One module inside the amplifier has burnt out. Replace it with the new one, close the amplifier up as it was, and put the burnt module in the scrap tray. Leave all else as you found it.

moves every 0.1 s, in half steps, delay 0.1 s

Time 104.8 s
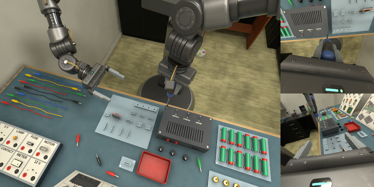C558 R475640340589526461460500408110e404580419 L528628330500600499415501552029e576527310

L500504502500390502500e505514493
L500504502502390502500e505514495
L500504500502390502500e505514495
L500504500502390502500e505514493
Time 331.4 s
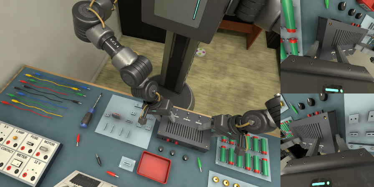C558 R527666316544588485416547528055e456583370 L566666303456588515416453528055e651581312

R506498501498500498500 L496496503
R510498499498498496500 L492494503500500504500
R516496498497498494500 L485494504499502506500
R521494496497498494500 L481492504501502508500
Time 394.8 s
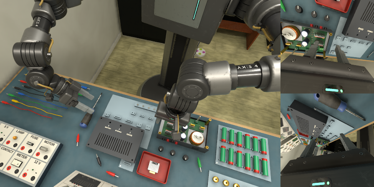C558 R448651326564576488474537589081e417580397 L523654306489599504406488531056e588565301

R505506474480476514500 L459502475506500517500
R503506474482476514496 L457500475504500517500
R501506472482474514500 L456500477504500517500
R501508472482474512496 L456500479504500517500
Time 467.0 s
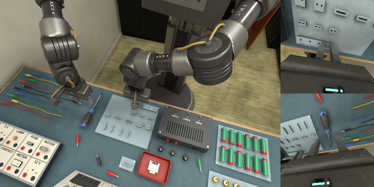C558 R438653331500600500405500532051e429554385 L495676340500600500405500531019e544577320

hold
hold
hold
L500500500
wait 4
L502502500500500500496
hold
L502500500500500500496
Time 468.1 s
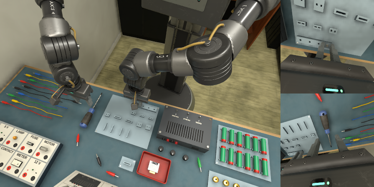C558 R438653331500600500405500532051e429554385 L495676340500600500405500531016e544577320

L500500500500500500496
L500500500500500500497
L500500500500500500497
hold
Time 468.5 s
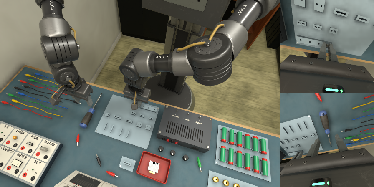C558 R438653331500600500405500532051e429554385 L495676340500600500405500531009e544577320

hold
L500500500500500500497
hold
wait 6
L500488500
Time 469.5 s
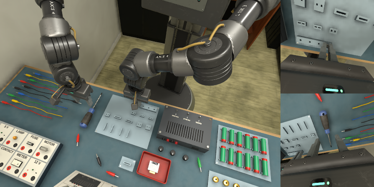C558 R438653331500600500405500532051e429554385 L495676340500600500405500531008e544577320

L500476498
L498460498
L498450500
L498444502
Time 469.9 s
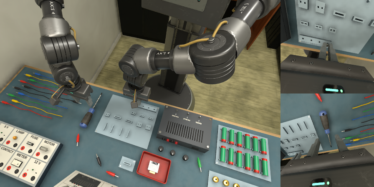C558 R438653331500600500405500532051e429554385 L495671340500600500405500531008e544574319

L500442500
L504444500
L508448497e509456491
L521462492e515452490
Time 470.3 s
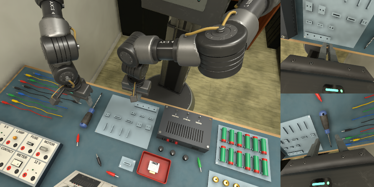C558 R438653331500600500405500532051e429554385 L495659340500600500405500531008e545567318

L536476488e524454485
L548490486
L554496484
L558502487
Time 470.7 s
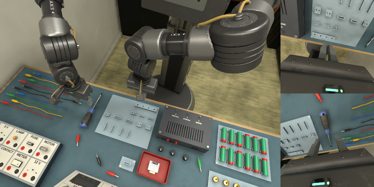C558 R438653331500600500405500532051e429554385 L500655338500600500405500531008e550558314

L556500487
L558502485
L560502483
L559502481
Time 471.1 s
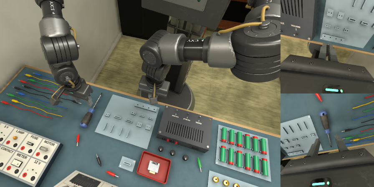C558 R438653331500600500405500532051e429554385 L512655335500600500405500531008e559558309

L557502481
L556502483
L556502485e550492484
L558502485
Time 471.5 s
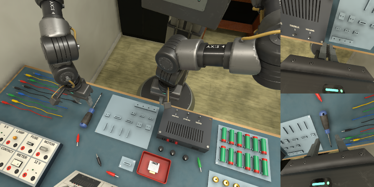C558 R438653331500600500405500532051e429554385 L524656331500600500405500531008e570558304

L558500485
L558498487
L558498487
L556500487
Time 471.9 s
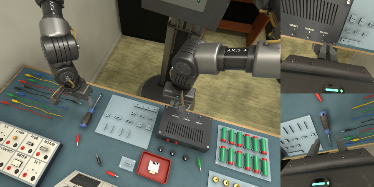C558 R438653331500600500405500532051e429555385 L536656328500600500405500531008e581557301

L556502485
L554502482e561510493
L556500483
L558500483
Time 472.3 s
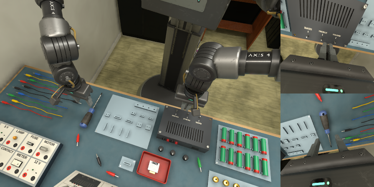C558 R438653331500600500405500532051e429555385 L547656324500600500405500531008e593558299

L560500483
L560500483
L558502485
L558502485
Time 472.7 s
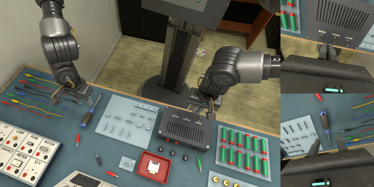C558 R438653331500600500405500532051e429555385 L558656321500600500405500531008e606559299

L558502485
L558502483
L552504484e555496513
L536510488e537502509
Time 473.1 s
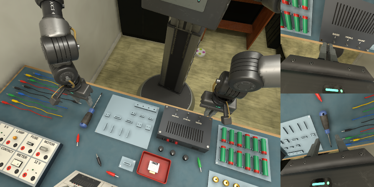C558 R438653331500600500405500532051e429555385 L570656317500600500405500531008e619559300

L521518492e522510505
L508524497
L504524498
L500514500
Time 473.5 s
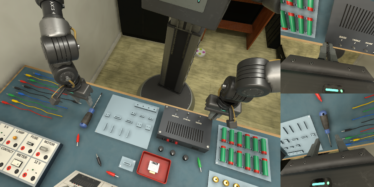C558 R438653331500600500405500532051e429555385 L574660316500600500405500531008e625561301

hold
hold
hold
hold
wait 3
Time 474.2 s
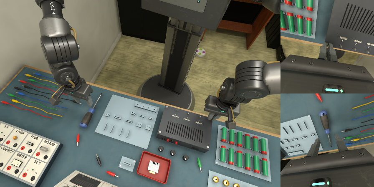C558 R438653331500600500405500532051e429555385 L574661316500600500405500531008e624562301

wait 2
L498500500
L498502500
L500504500
L500504500
L500504500
L500504500
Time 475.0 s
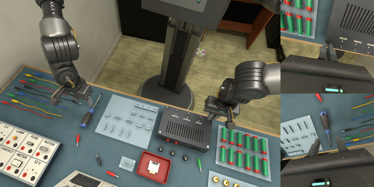C558 R438653331500600500405500532051e429555385 L574662316500600500405500531008e624563301

L500504500
hold
hold
hold
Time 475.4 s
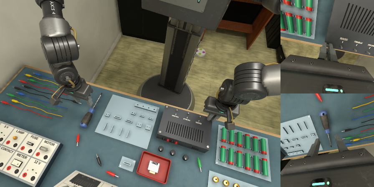C558 R438653331500600500405500532051e429555385 L574663316500600500405500531008e624563301

hold
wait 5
L498498500500500500511
hold
hold
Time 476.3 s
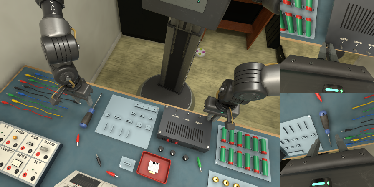C558 R438653331500600500405500532051e429555385 L573663315500600500405500531017e624563301

hold
hold
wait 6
R500504500 L502486500
R500508500 L500472500500500500506
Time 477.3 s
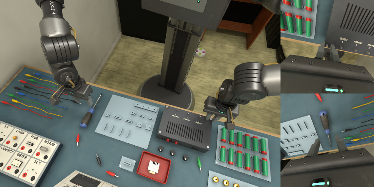C558 R438653331500600500405500532051e429555385 L573663316500600500405500531019e624563301

R500514500 L494454501
R500518500 L481448504500498500508
R500520500 L465446506
R500520500 L453450508500496500505
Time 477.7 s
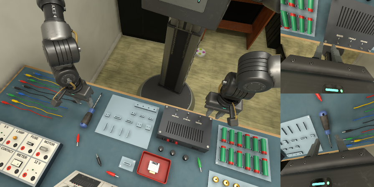C558 R438656331500600500405500532051e430557385 L572655316500600500405500531027e624558301

R500518500 L448450510500496500500e450458494
R500518502 L447448508502496502505e452456498
R502518502 L447450508502496502500
R502520502 L447454506502494500506
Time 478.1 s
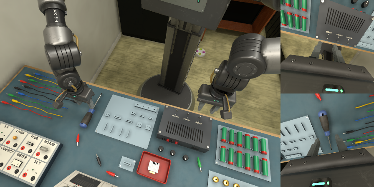C558 R438660331500600500405500532051e430559384 L561644318499600501404499528037e615550301

R500520500 L447454508
R498518500 L448454510500496500505
R498518500 L446452510500496502500
R500518500 L446452510502494502505
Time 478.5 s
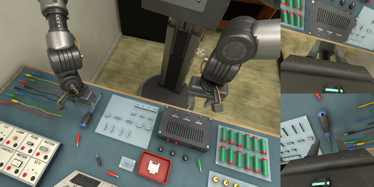C558 R438664331500600500405500532051e430562384 L551635319499600501403499525048e606543301

R502518500 L447450508e456456511
R502518500 L447450506502496500506e453440519
R500520500 L449450506500496500500e455442521
R500520502 L448454510500496502500e460458517
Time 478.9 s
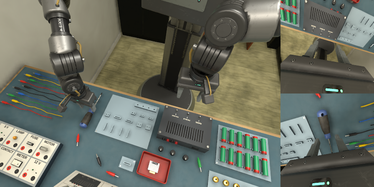C558 R438667331500600500405500532051e431564383 L540625321498600502402498522059e597535303

R500518502 L444458511500496502500e458470515
R500516500 L440464511e450476516
R500516500 L438472513e444482517
R500516502 L434476514500500500504e442484517
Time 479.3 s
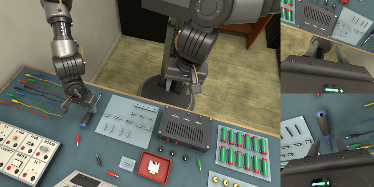C558 R438671331500600500405500532051e432567383 L529617323498600501402497520059e588527307

R500518502e500520502 L432480514
R498518502e498526504 L432480512
R498518500e502522502 L434480510500500500497
R500518498 L434478510
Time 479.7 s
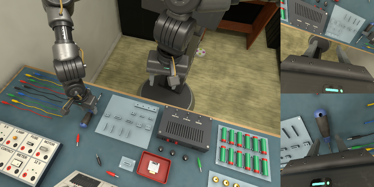C558 R438675331500600500405500532051e432571383 L516613326498600502402498520063e576525311

R502516496 L440478511
R502514498 L448482510
R500510500 L461486507
R500508500 L473490505
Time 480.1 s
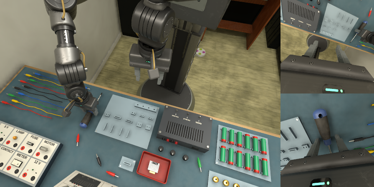C558 R438678331500600500405500532051e433574383 L505609328498600502402498520060e566523316

L486494502
L496498502
hold
hold
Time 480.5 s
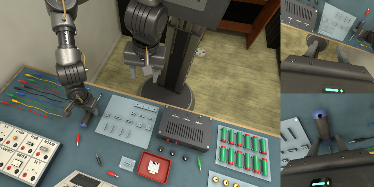C558 R438679331500600500405500532051e433575383 L502608329498600502402498520060e562522318

hold
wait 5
R500500502500500500460
R500500502500500500460
R500500500500500500460
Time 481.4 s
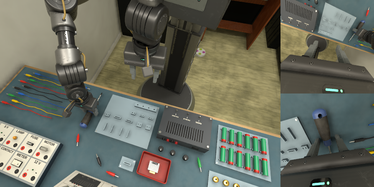C558 R438679331500600500405500532049e433575383 L502608329498600502402498520060e563522317

R502500500500500500460
R500500500500500500472
hold
hold
hold
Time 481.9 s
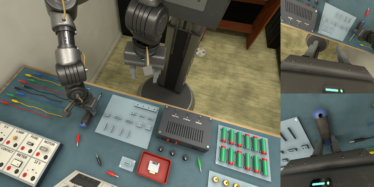C558 R438679331500600500405500532026e433575383 L502608329498600502402498520060e563522317

R502486498496500502500
R502470496490500503500
R501448492483500504500
R499434494481498506500
R507436493477492503500
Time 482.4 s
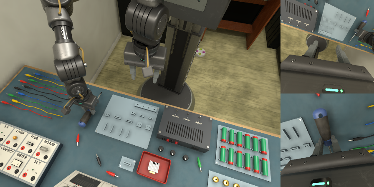C558 R438674330498600494405500532026e429571385 L502608329498600502402498520060e563522317

R519450494476486501500
R529464493474480499500
R535466492472478499500
R539472495472476499500
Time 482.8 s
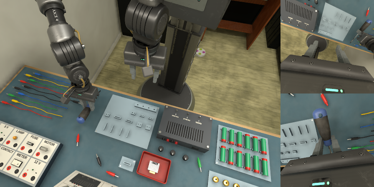C558 R440664329497598480403502526026e421563392 L502608329498600502402498520060e563522317

R539474497472476499500
R539472497474476497500
R539468495474476497500e476492529
R539466493472476499500
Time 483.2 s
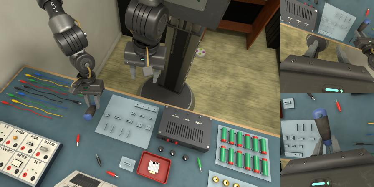C558 R448658328503592460400506507026e415562399 L502608329498600502402498520060e563522317

R539468493472476499500
R541470493472476499500
R541472495472474497500
R539472497472476497500
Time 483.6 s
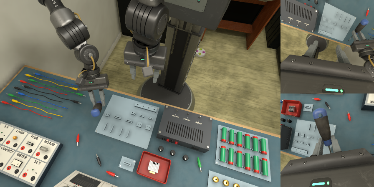C558 R456651326511582444401506489026e411562405 L502608329498600502402498520060e563522318

R538470499472476499500
R539470497472476499500
R543472497474474497500
R543478497477474493500
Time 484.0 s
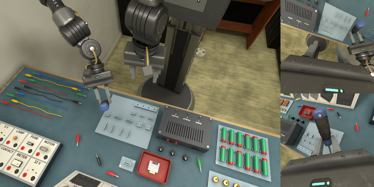C558 R464646325522571433404503471026e407566410 L502608329498600502402498520060e563522318

R546484500479474489500
R546488500480472485500
R546492502482472484500e497532512
R548494504482472482500e501532506
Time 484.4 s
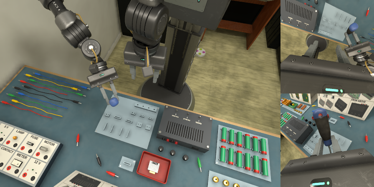C558 R472642325536560429410502457026e406573414 L502608329498600502402498520060e563522318

R548494504484472482500e504532502
R548494506484470482500
R548492506484470484500
R548490506482472484500
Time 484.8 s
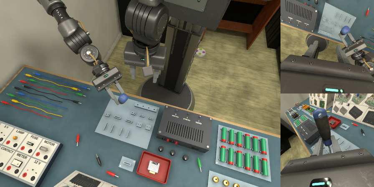C558 R482641325558545432422506438026e406579415 L502608329498600502402498520060e563522318

R548490506482472484500
R548492506484472482500
R550492504484472482500
R552494506484472484500
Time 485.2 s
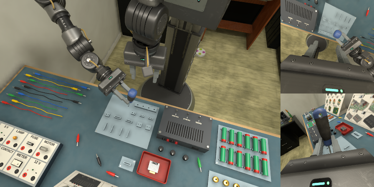C558 R491639326575530441436506423026e409585413 L502608329498600502402498520060e563522318

R547494508484472484500
R541494507486476486500
R534494504490480487500
R526494503491484491500
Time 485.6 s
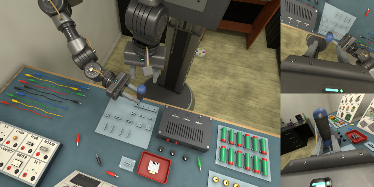C558 R501638327587516453453503412026e414592408 L502608329498600502402498520060e563522318

R518496504493488493500
hold
R504498500
hold
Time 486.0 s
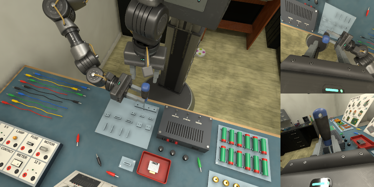C558 R504637328591509460460500408026e417595406 L502608329498600502402498520060e563522318

hold
hold
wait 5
L500510500
L502520500500500500497
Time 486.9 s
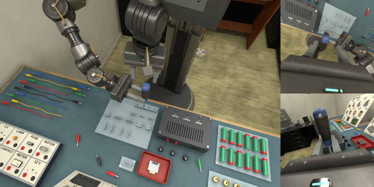C558 R505637328591509460460500408026e417595406 L502608329498600502402498520060e563522318

L502534498500500500507
L502542498500500500506
L502548502
L500548504500500502506
